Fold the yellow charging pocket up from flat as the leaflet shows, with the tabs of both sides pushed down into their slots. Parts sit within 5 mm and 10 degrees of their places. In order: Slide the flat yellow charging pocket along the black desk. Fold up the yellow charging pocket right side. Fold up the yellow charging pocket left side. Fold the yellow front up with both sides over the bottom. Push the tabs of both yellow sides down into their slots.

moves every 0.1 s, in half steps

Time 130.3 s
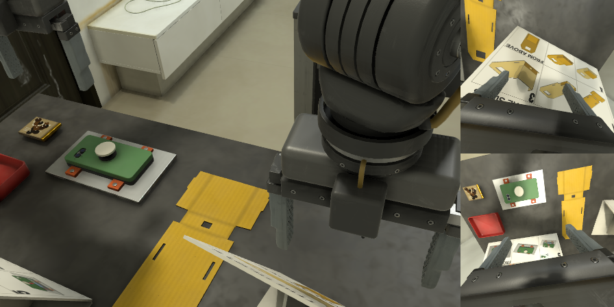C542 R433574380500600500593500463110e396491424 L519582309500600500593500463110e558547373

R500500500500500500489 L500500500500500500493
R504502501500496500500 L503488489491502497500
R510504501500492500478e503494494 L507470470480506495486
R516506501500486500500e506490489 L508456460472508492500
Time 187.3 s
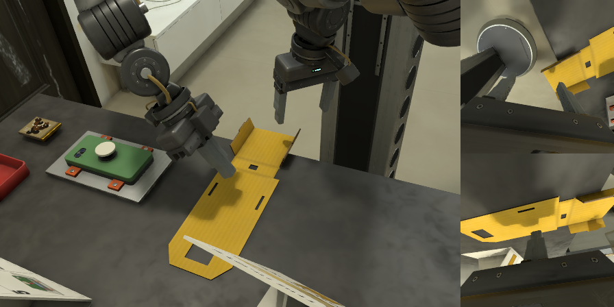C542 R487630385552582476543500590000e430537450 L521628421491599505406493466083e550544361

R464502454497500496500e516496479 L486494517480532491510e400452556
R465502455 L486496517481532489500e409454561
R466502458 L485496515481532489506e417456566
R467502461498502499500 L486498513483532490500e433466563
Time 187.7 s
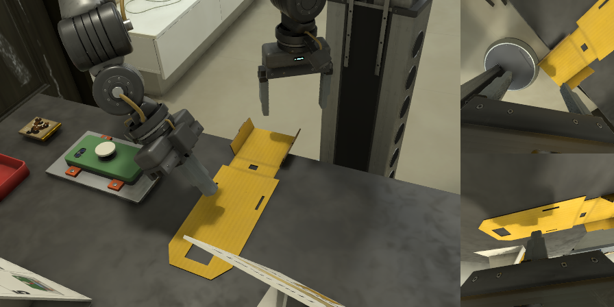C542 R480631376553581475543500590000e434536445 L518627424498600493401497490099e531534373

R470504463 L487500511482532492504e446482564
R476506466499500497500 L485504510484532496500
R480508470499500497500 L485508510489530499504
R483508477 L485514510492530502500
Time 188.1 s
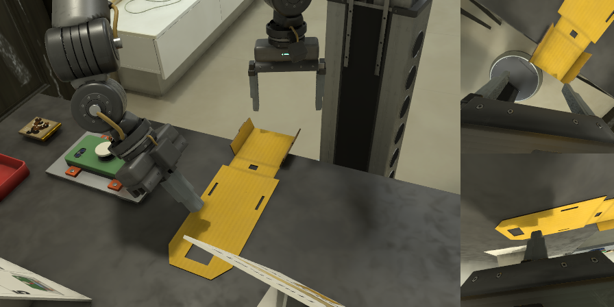C542 R474632369555579474543500590000e440537440 L515628426498599483401500512107e522532384

R487506482498500499500 L483518509492530502500
R489504487 L483522509492530502500
R492506493498500499500 L485524510492530502503
R492506493499500497500 L489526508492530502500e501524523
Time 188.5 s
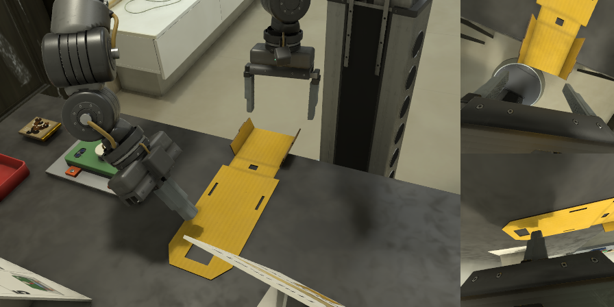C542 R472633367556579473543500590000e444539438 L511633428492597479406500534110e520534390

R495508493499500497500 L494524506492528502500e510534515
R496510491 L497526501494518503500
R497512494498500499500 L498526499496506503500
R496514495 L497526496496500503500e509524505
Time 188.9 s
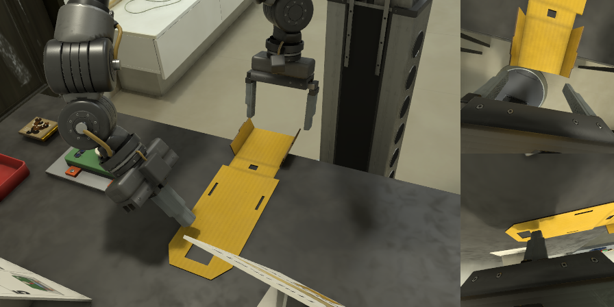C542 R471635365557578473543500590000e448541436 L511638428488596476410500543110e522540393

R497514498 L496526495e515528502
R497514498499502497500 L497528494497500501500e523536497
R499512497 L497528494497500501500e525538496
L500520496e520528497
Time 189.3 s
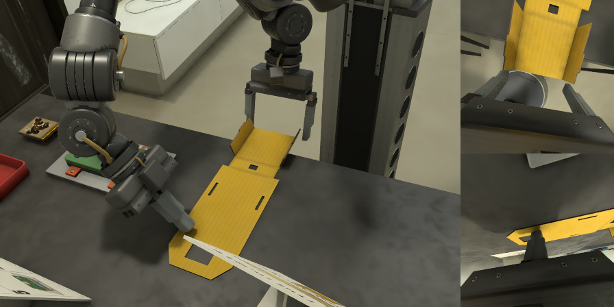C542 R471638365558577472544500590000e452544435 L510644427488596474410501543110e526547393

L501506498499500502500
R500500500
hold
hold
R500502500
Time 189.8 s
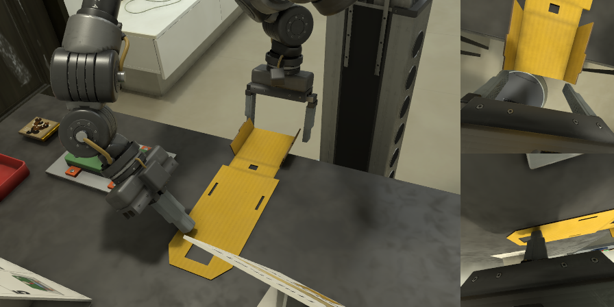C542 R471638365558577472544500590000e453545435 L510644427487596474410500543110e527548393

R500508500 L500500500
R500514500
R500516500
hold
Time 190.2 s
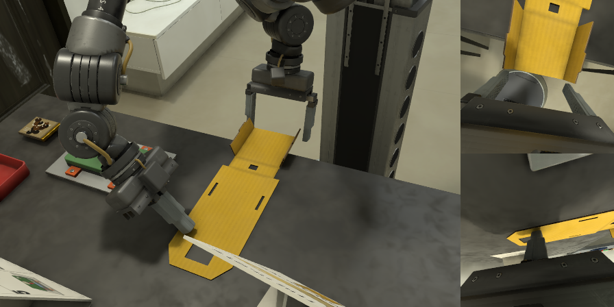C542 R471638365558576472544500590000e456546434 L510644427487596473410500543110e527548393

hold
R502516501
hold
hold
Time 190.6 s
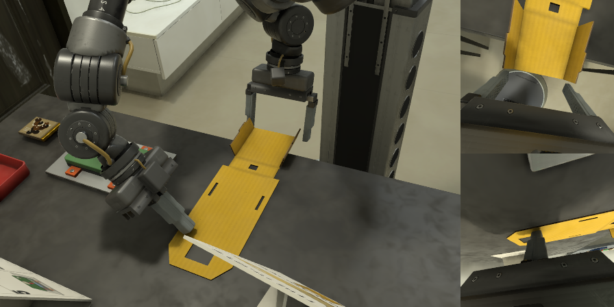C542 R471638365558576472544500590000e456546434 L510644427487596473410500543110e527548393

hold
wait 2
L498500495
L498500492
L495502488
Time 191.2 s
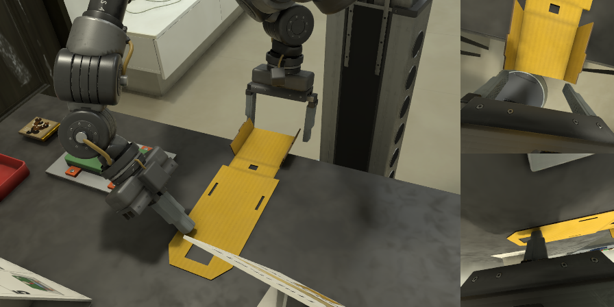C542 R471638365558576472544500590000e456546434 L510644427487596473410500543110e527548392

L493502487
L493500487
L495500488
L495500488
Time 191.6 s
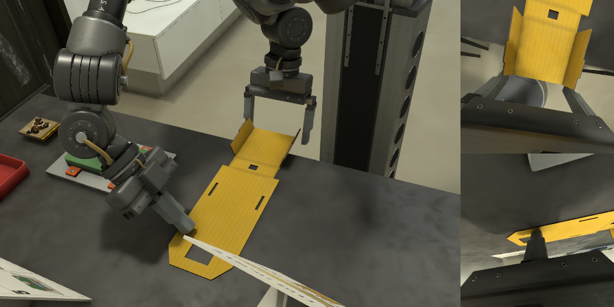C542 R471638365558576472544500590000e456546434 L509644425487596473410500543110e527548391

L494502490
L494502490
hold
L498500492
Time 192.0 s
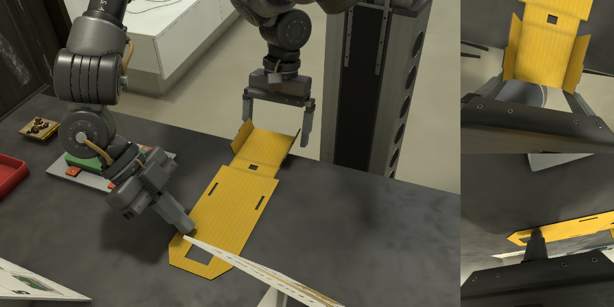C542 R471638365558576472544500590000e456546434 L508644423487596473410500543110e527547390

L497500494
L497500494
hold
hold
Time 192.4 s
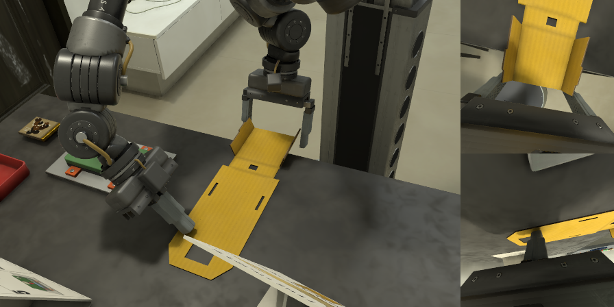C542 R471638365558576472544500590000e456546434 L508644423487596473410500543110e528547389

L499502497
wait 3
L498502495
hold
L498502495
hold
hold
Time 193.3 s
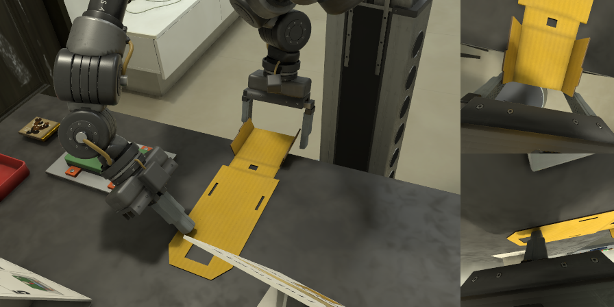C542 R471638365558576472544500590000e456546434 L508644422487596473410500543110e528547389

L499502497500500500496
hold
hold
L499500497501500498496
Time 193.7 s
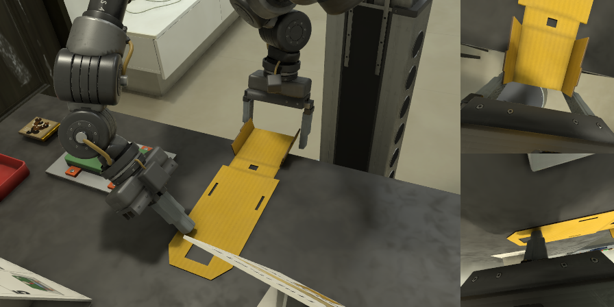C542 R471638365558576472544500590000e456546434 L508645422487595473410500543103e528547389

hold
L497502496502500501496
hold
L499502497500500500496
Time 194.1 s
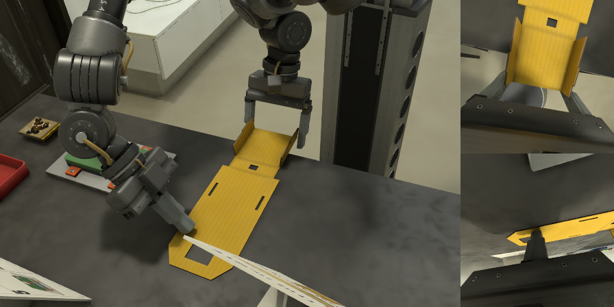C542 R471638365558576472544500590000e456546434 L508644422487596474410500543095e528547388

hold
L498502499500500500496
hold
L498500499500500500496
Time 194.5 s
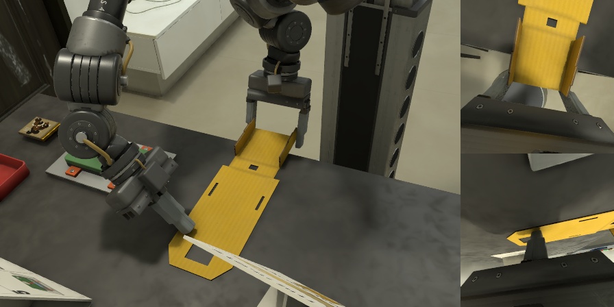C542 R471638365558576472544500590000e456546434 L508644422487595473410500543092e528547389

hold
L498502499501500498496
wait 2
L499500497
hold
